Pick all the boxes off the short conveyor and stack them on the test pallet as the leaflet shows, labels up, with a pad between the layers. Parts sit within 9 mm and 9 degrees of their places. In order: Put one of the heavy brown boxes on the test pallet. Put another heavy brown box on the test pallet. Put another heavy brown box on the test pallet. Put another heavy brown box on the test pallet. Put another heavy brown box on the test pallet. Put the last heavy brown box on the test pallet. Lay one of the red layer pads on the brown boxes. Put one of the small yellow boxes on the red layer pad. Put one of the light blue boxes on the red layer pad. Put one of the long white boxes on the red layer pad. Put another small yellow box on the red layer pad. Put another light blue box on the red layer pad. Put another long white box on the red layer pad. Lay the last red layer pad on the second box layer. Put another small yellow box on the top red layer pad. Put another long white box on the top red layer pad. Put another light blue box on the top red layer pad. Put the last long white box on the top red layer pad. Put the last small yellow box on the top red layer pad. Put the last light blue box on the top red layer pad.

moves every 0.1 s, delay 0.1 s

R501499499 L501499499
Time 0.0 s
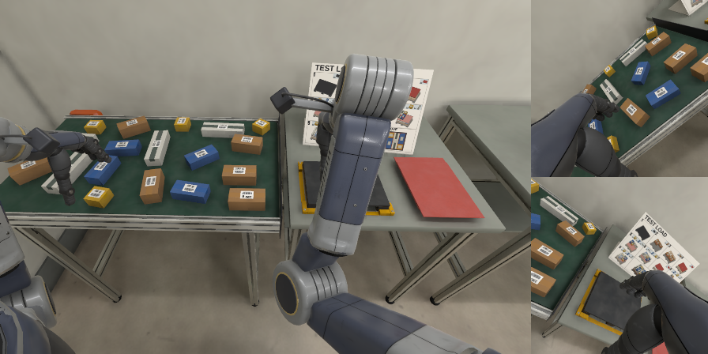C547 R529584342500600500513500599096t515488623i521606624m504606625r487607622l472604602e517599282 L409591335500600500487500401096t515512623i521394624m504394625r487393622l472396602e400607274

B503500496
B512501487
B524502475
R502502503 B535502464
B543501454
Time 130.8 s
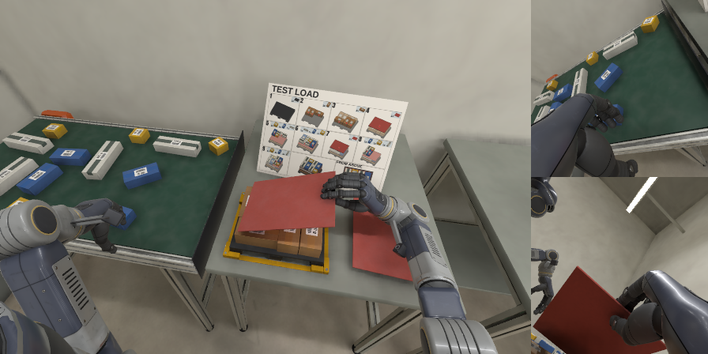C547 R536616341403517518482402493000t515541623i521554626m505553624r488550621l473551608e577621264 L414624321501600500518500402056t515489625i521418626m504417625r488417622l472415609e437632252

R500507497501498499500
R500504498
R501502498
R501501498i498479489m500498499l500499500
hold
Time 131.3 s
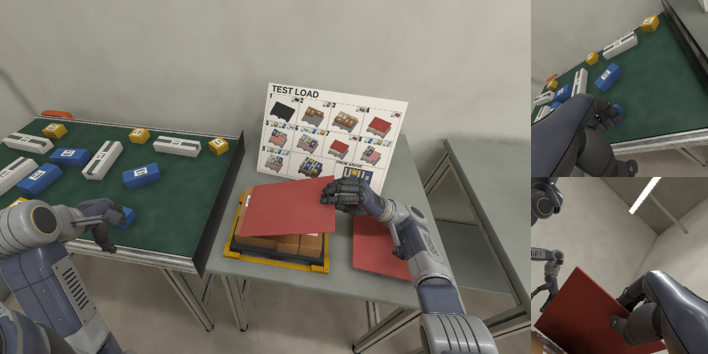C547 R536619341403517517481402492000t515541623i521554626m505553624r488550621l473551608e577620266 L414624321501600500518500402056t515489625i521418626m504417625r488417622l472415609e437632252

hold
hold
R500500499t497515494i498483492m499500500r500497499
R501502499500500499500t497512495i499485493
R502504498499501497500t497511496i497487494m500501501
R503506498498501495500t498511496i494490495m500499499
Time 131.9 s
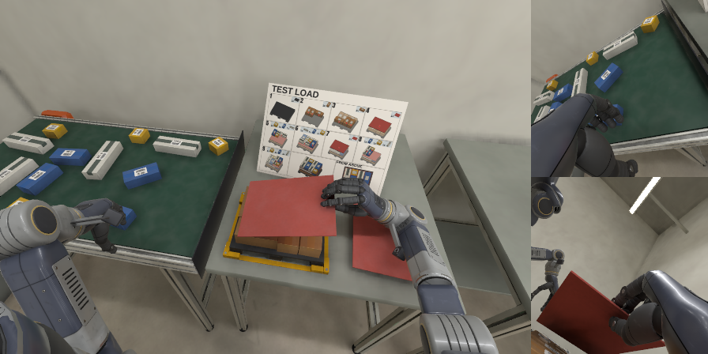C547 R537620341403519517480402492000t515538624i525551625m504553624r487551622l473551609e578620265 L414624321501600500518500402056t515489625i521418626m504417625r488417622l472415609e437632252

R504509498497501493500t499510496i496491496m500500499
R505511498496501492500t500509497i498492496
R504513498496501491500i498492497l500501500
R503514498496501491500i498493497r501498499
R502514498496501491500i499493497m500500501e508499496
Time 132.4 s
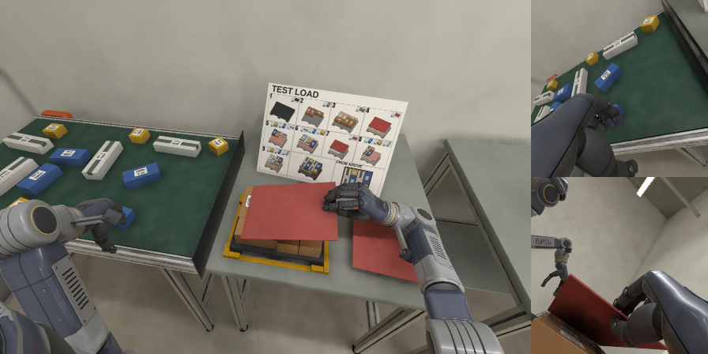C547 R539626340407533517466406499000t514538624i521552625m504553623r488550621l473551608e580621263 L414624321501600500518500402056t515489625i521418626m504417625r488417622l472415609e437632252

R502514499496501490500
R502513499496501491500r500499500
R501512499496501492500
R500511499497501492500t501509498
R500510499498501493500i499493497
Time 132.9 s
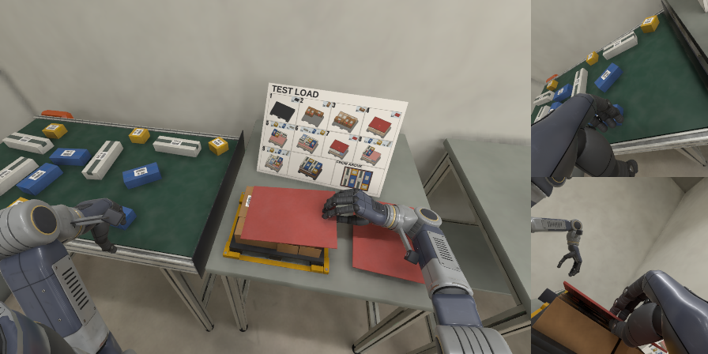C547 R540634340414549515452413507002t514536624i521553625m504554624r488551622l472551609e582620261 L414624321501600500518500402056t515489625i521418626m504417625r488417622l472415609e437632252

R500507499498501495500m500500499
R500504500498500496500
R500502500t502513496i500493498
R500501499
hold
